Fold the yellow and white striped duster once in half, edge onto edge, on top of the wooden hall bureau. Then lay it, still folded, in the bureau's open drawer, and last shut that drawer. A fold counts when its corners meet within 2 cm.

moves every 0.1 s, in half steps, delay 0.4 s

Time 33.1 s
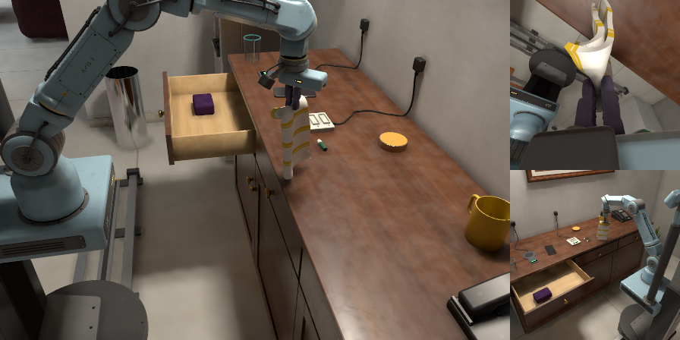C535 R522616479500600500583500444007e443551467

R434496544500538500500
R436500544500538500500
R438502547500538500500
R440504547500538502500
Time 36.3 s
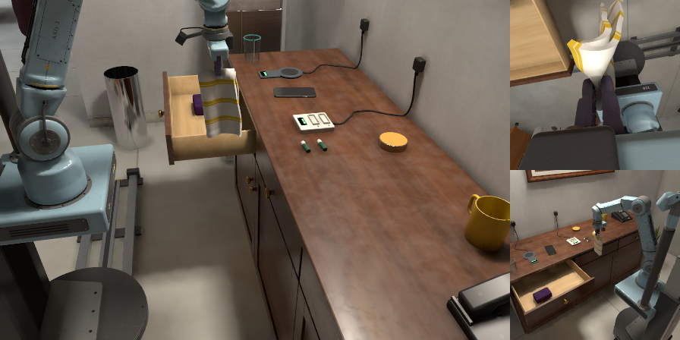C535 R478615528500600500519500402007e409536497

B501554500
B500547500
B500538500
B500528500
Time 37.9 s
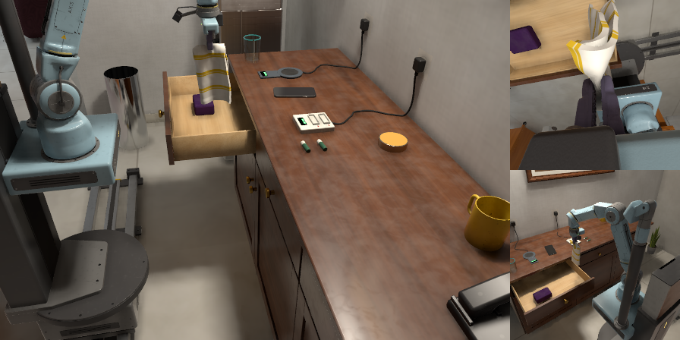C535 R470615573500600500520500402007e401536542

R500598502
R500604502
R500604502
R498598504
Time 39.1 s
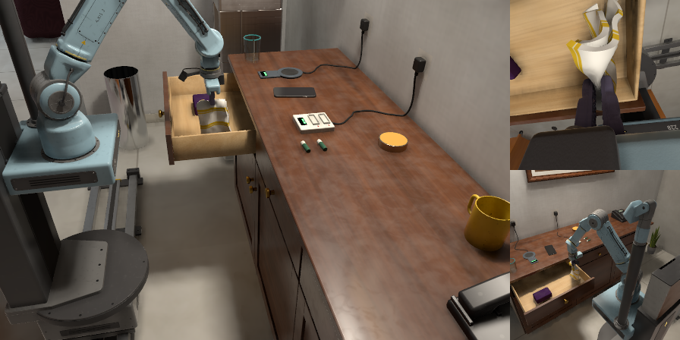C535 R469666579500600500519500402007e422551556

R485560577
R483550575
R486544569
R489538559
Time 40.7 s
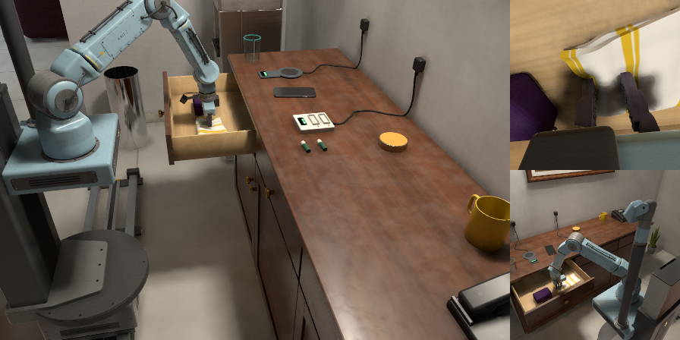C535 R462703618500600499519499402033e427584590

hold
hold
R498470502
R494434501
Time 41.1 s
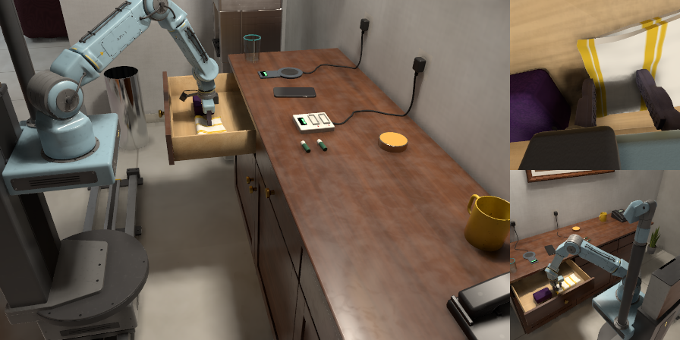C535 R461703623500600499519499402044e425586593

R486410499502500498500
R474408496502500496460
R455412492503500494460
R435424488501500492460
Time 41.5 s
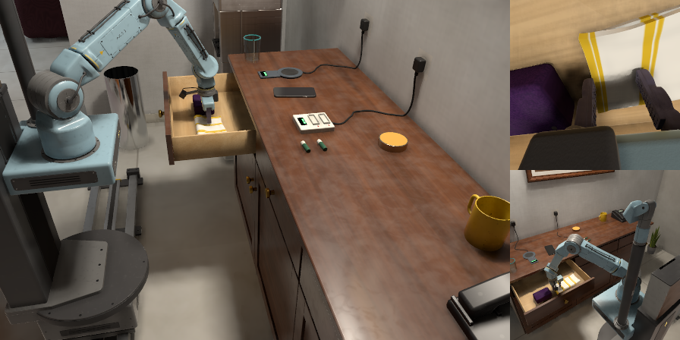C535 R460696623500600499519499402044e423581591

R417448487501500492466
R405468486501500492500
R401480483501500494500
R399488485501500494500
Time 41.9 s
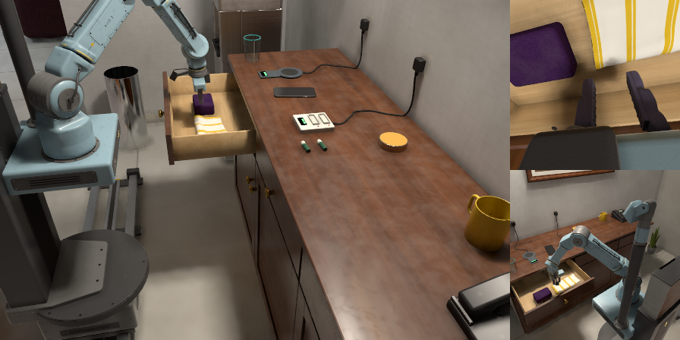C535 R450678621505600501519500402021e410564586

R397498483501500494500
R397508483501500494500
R403524483501500492500
R411542486501500492500
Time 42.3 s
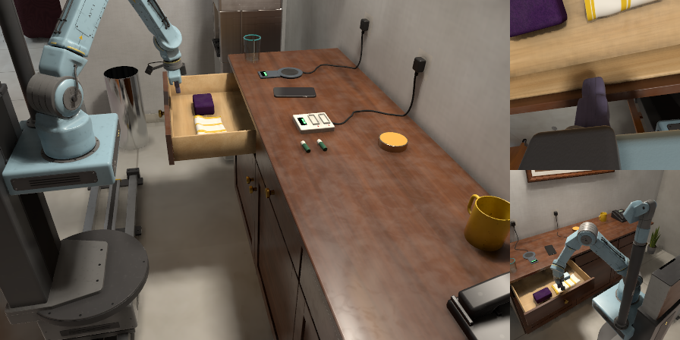C535 R429672618510599502518500402000e393554584

R439564491501500494500
R470578495501500494500
R488578497501500494500
R494564499
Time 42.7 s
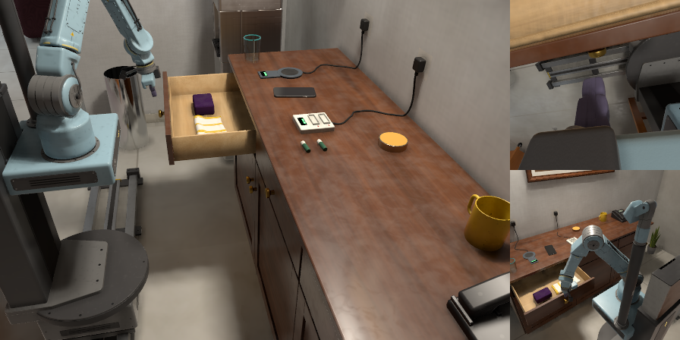C535 R408677614516599503518500402000e377553588

R498536500
hold
hold
hold
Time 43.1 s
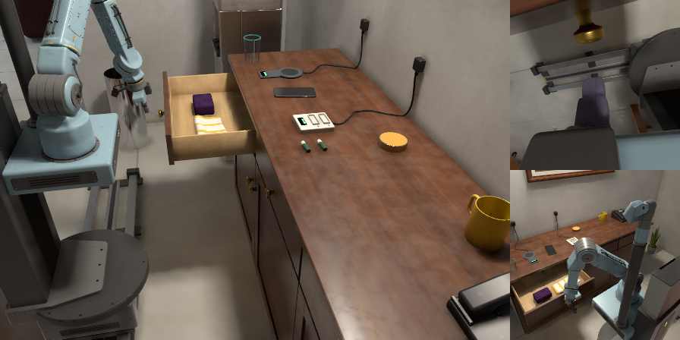C535 R404693613520598503518500402000e375565600

R502466498502512500534
R504432498504526502500
R506424497504532504500
R515432493502536504500
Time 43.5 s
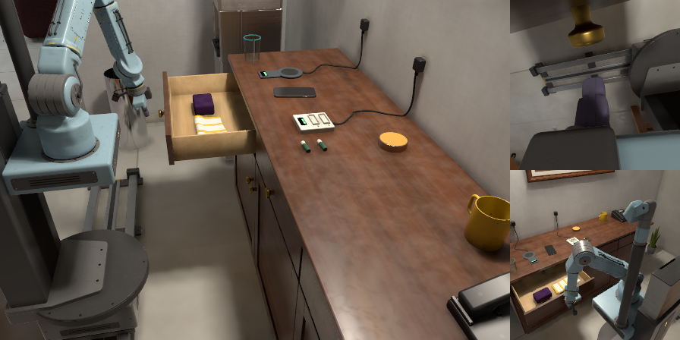C535 R404695613520598503518500402000e375566601

R539442485502536504500
R566452480504536504500
R581468475504538504500
R581478471502538504500
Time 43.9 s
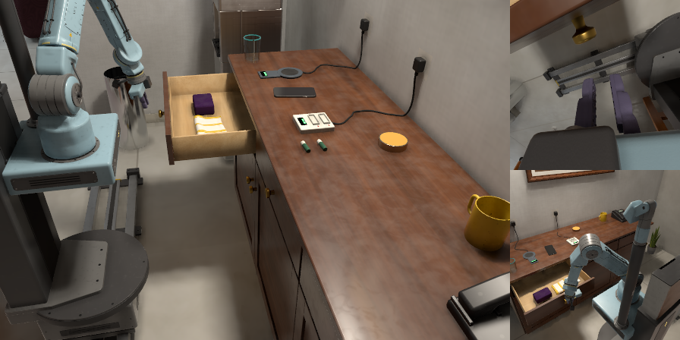C535 R405680612518598501495502400031e371555591

R581484469502536504500
R579488465504536504500
R578490463504536504500
R578492461503536506500
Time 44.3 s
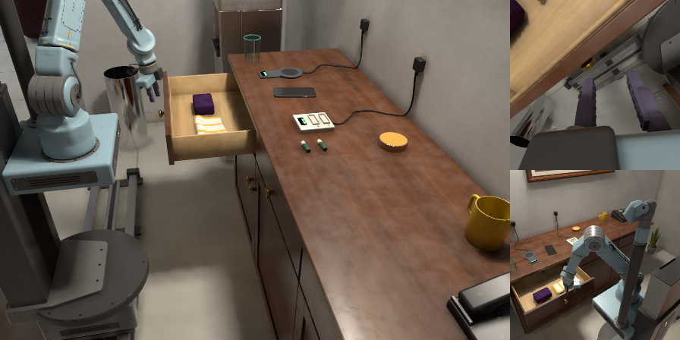C535 R421672607515599499467504406034e380551585

R580494463504538504500
R580494461502538504500
R578496463502536504500
R580498463504536504500
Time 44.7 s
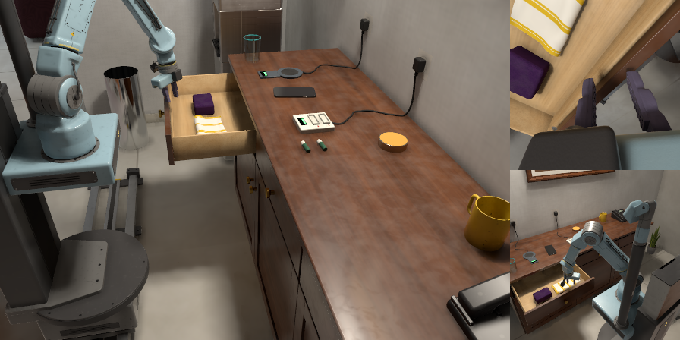C535 R438669599510599498442504419034e392551581

R583504465504536504500
R585510465504536504500
R589520466504538504500
R587526466504538504500
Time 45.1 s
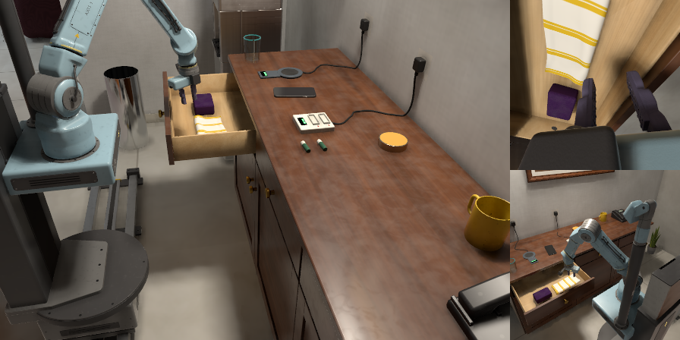C535 R456668591506600497421503439034e403554580

R577534471504538504500
R560542477504534504500
R539556485502522502500
R523570492502510500500
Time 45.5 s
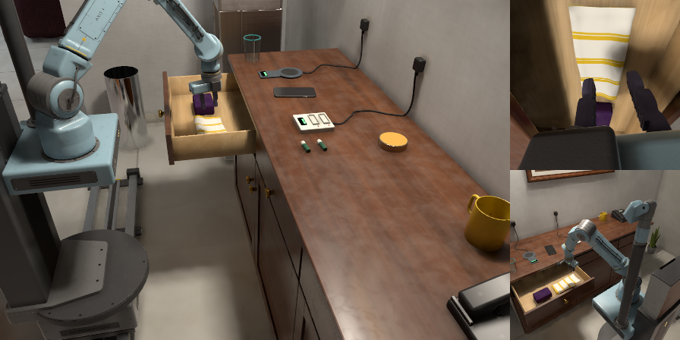C535 R475672583502600499407501464034e418563579

R512574497
R506566499500500500500
R502538500
R500512500
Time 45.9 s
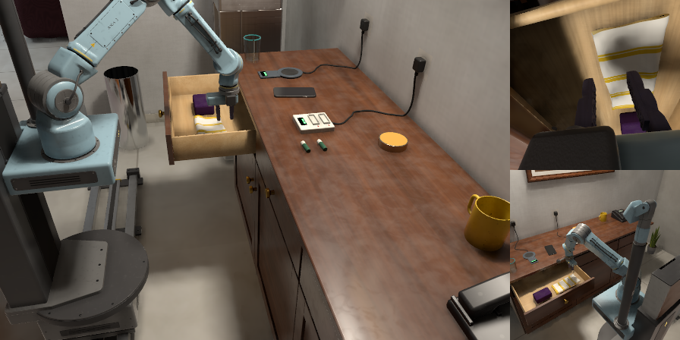C535 R485684580500600500402500481034e429574580

hold
hold
R500524500
R500548500
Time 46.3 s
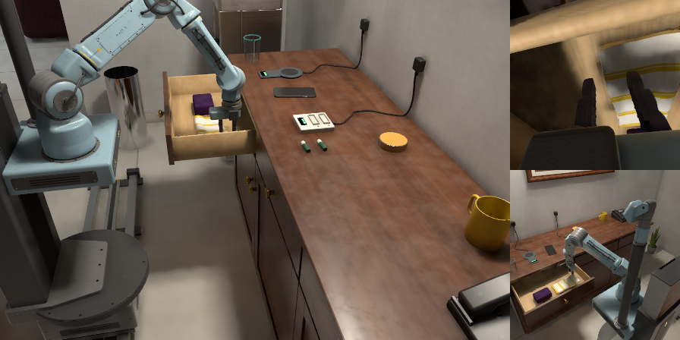C535 R486693580500600500402500481034e433581581

R502550500
R498534500500500500489
R490518499
R480506496500500500478
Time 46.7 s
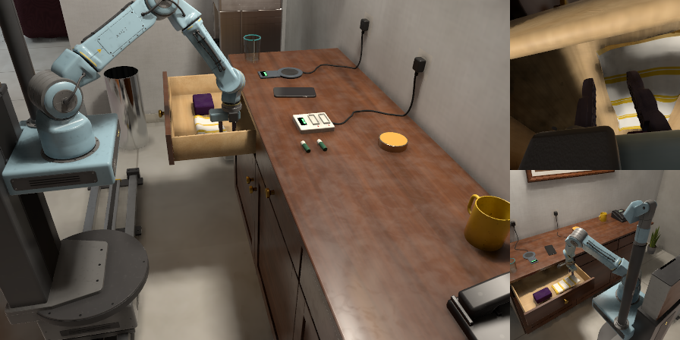C535 R486699580500600500402500481034e435584582

R476502496
R476502496500500500483
R476502496
R480502496
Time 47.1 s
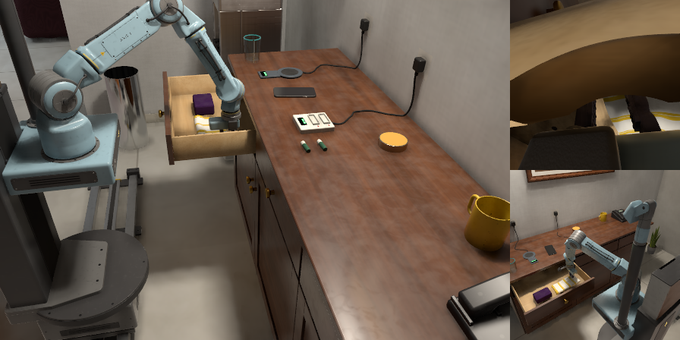C535 R484703579500600500402500481023e437587582

R488502499
hold
R498502500
hold
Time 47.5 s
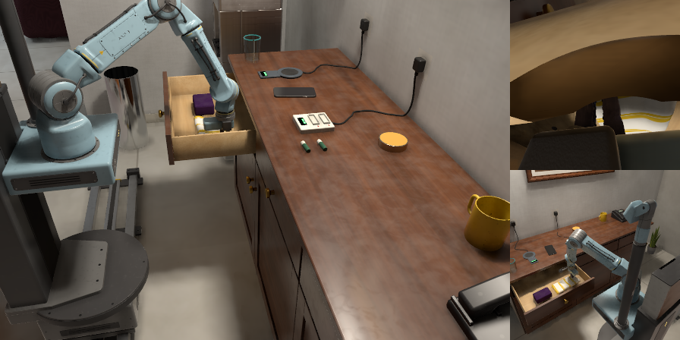C535 R480703578500600500402500481007e436584581

R498498500
R494476499
R490454499
R486464499
R486492501
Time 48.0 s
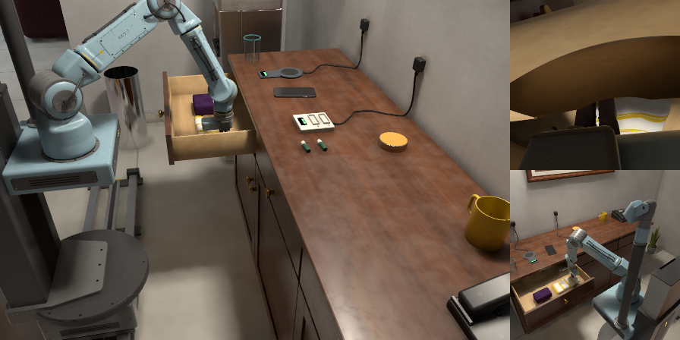C535 R479703578500600500402500481004e435583581

R490518501
R496530500500500498521
R500524500
hold
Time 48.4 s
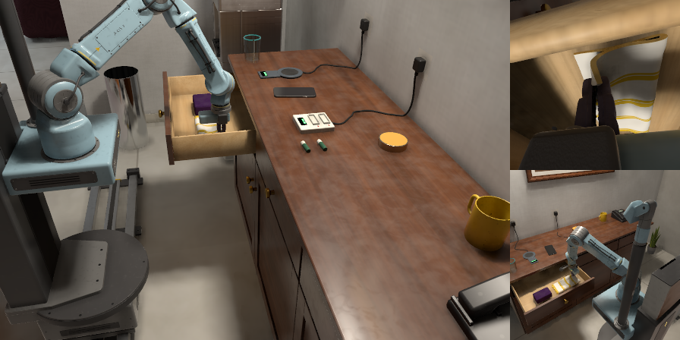C535 R476697578499600500402499481004e431578581

hold
R500496500
R500478500
R502458500
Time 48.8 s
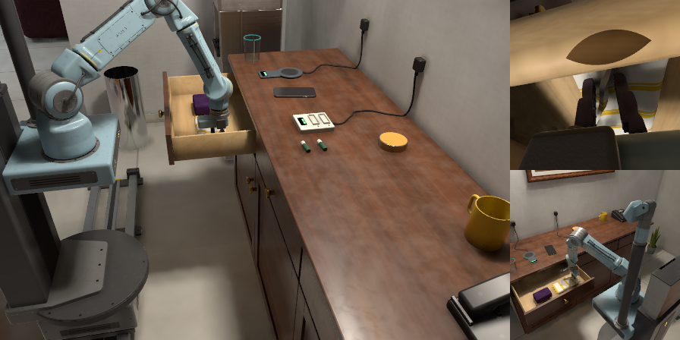C535 R475701578500600500402500481025e433580581

R500440502
R498436502
R498458502
R500488502
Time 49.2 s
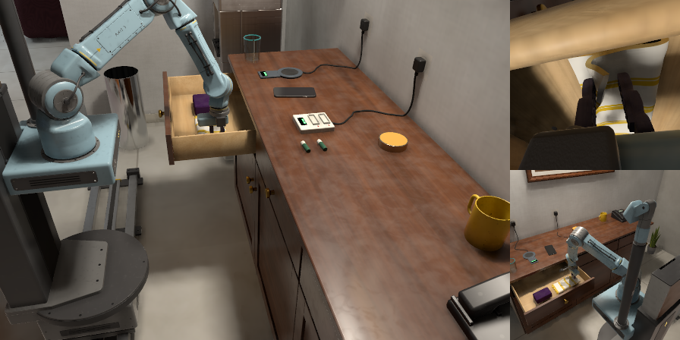C535 R475696578500600500402500481025e431577581

R502500500
hold
hold
hold
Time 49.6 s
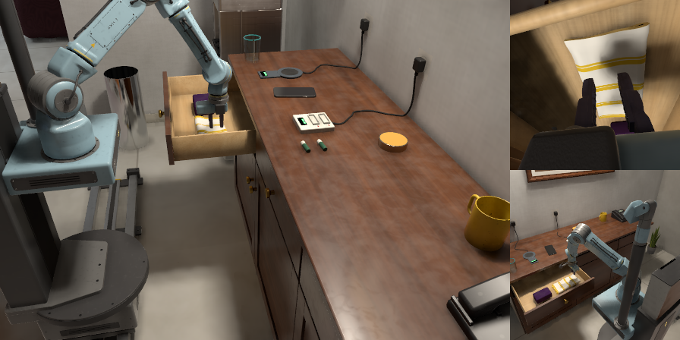C535 R475687579500600500402500481025e426571580

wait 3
R494468501500486500475
R484438505498472498500
R473436510496466496500
R462454517496464498500
R452464526498464498500
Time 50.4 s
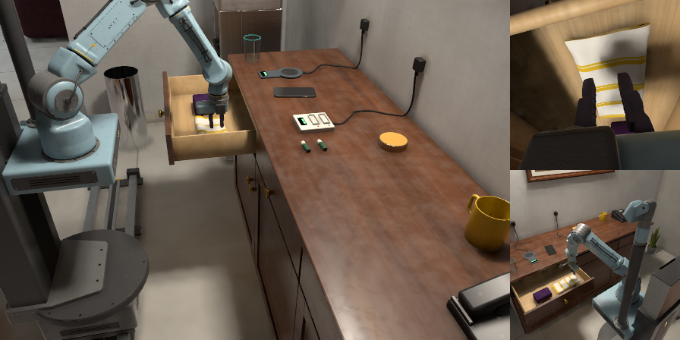C535 R475685579500600500403500477023e425569580

R439470535498464498500
R430480542496464498500
R426486544496464496500
R428492544498464496500
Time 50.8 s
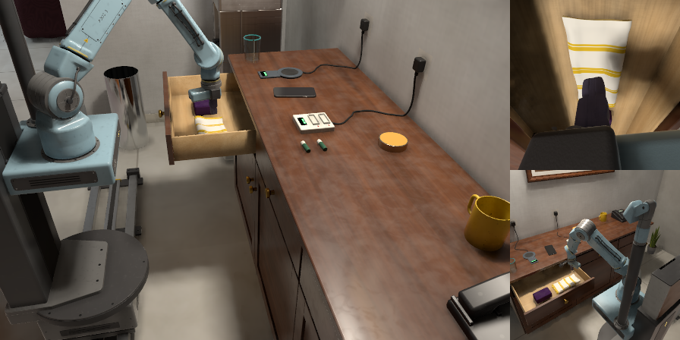C535 R467673582503600499412502452000e414559577

R430496542498462498500
R432500542496462498500
R430502544496462498500
R432506542498464498500
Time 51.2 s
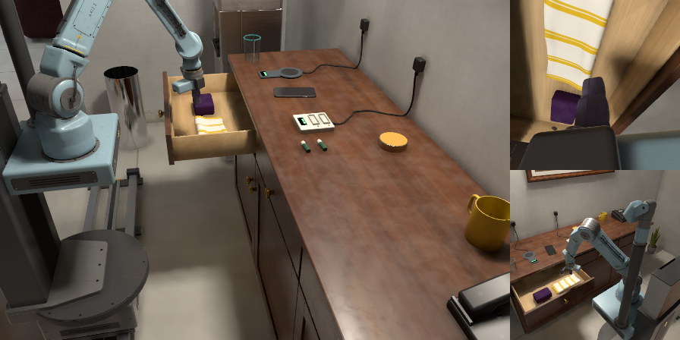C535 R453670590506600498427503432000e405554578

R432506540498464496500
R430506538498464496500
R429508536496464498500
R427514532496464498500
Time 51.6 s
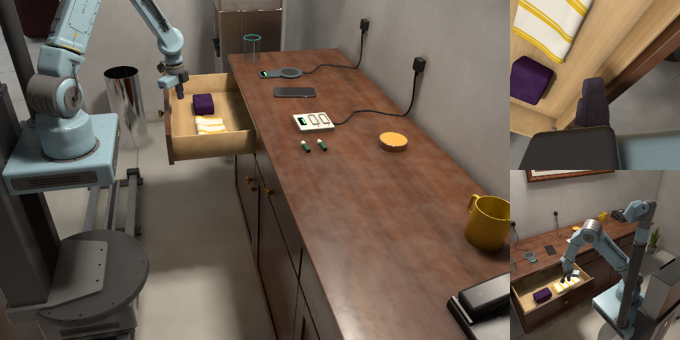C535 R436670601509600498453502412000e392551581

R421522529498464498500
R425532525498462498500
R438542519498464496500
R457558510499468494500
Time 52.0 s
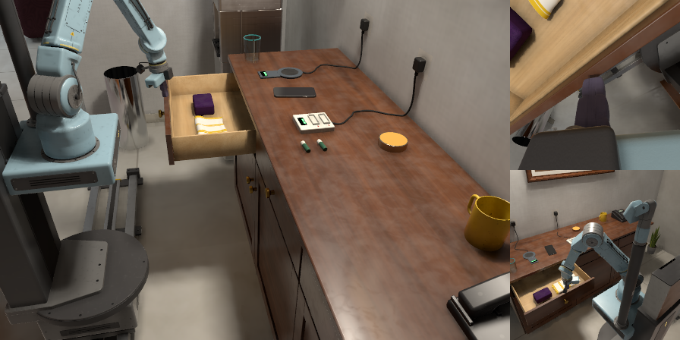C535 R420672609512599499478501402000e382551584

R480570502501472490500
R492574499501478490500
R494566497501484492500
R498536500500492496500
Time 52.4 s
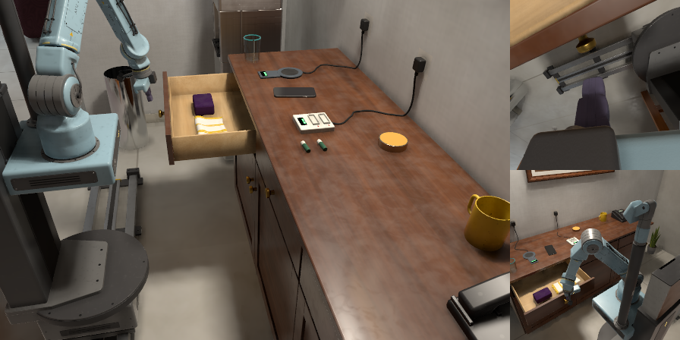C535 R408680613514599501503500400000e377554589

R500510500
R500500500
hold
R504500500
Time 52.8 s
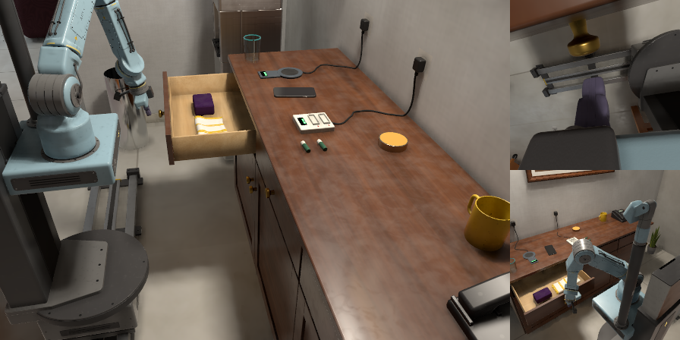C535 R406695613521598503518499402000e377566601

R524500506
R545500510
R553500511502500496500
R551500511503498492500
R561500513501500490500
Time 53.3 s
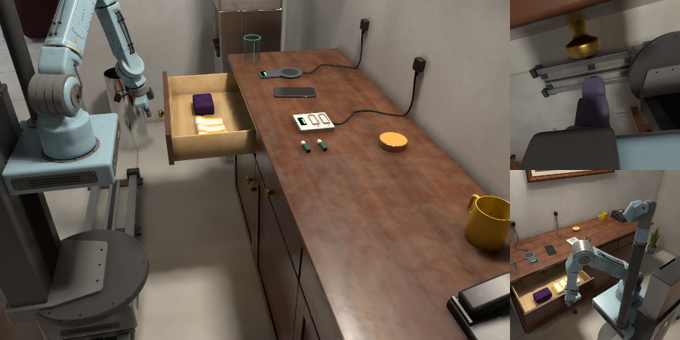C535 R407695613521598503518500402000e378567601

R573500515503500490500
R587500518503500486500
R597498519503500484500
R603498519504500482500
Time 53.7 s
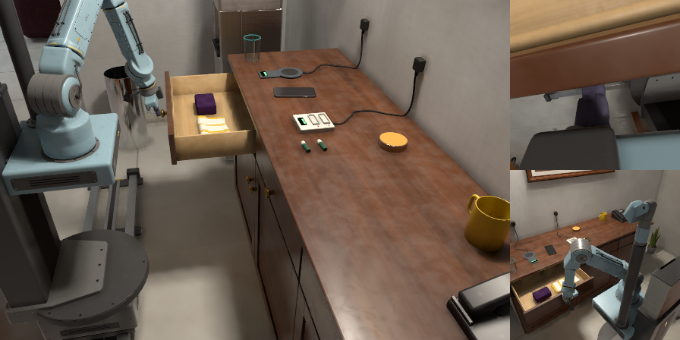C535 R418695615524597504519500402000e384569601

R607500520504500482500
R607500520504502482500
R605500519504500482500
R603500519503500484500
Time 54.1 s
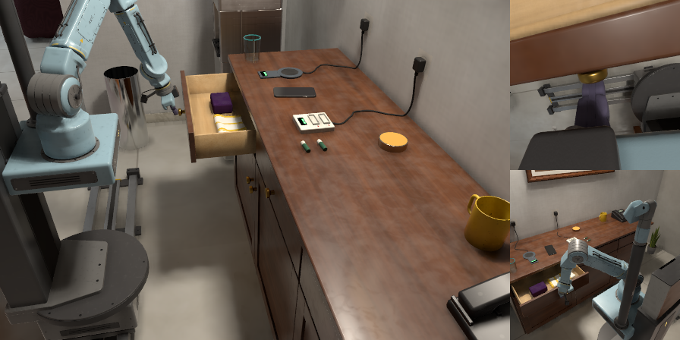C535 R436695619533594506519500402000e390573603

R603500519503500486500
R591500516503500490500
R579498515
R561498511
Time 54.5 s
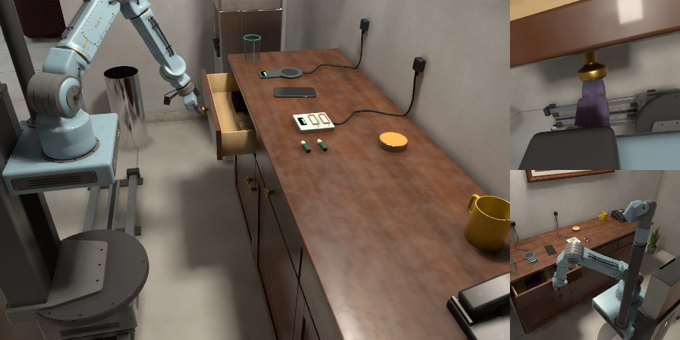C535 R459695623545589508519500402000e398581605

R551498509
R539500508
R532500507
R526500504
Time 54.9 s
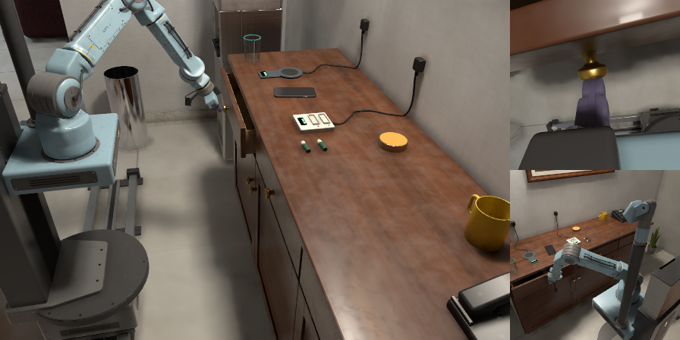C535 R477695626549587509519500402000e408586604

R522500504
hold
R512500503
hold
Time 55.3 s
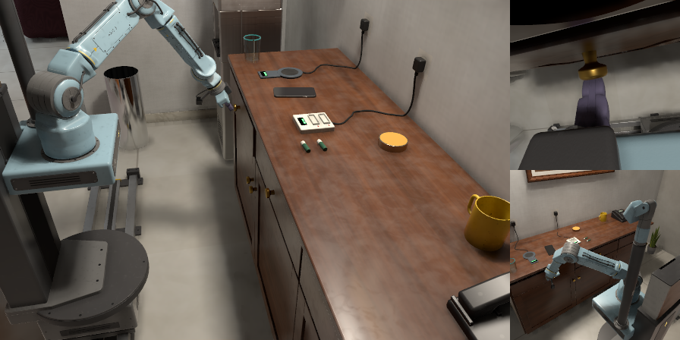C535 R485695628549587509519500402000e412588603

hold
R482496496
R453490492500500498540
R425482487500500500540
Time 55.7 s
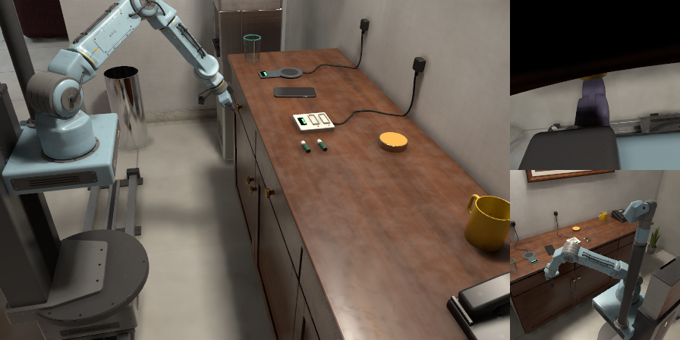C535 R486695628548587509519500402000e414589602

R425472487500500500540
R433464488500500500540
R443456489500500500538
R453454492
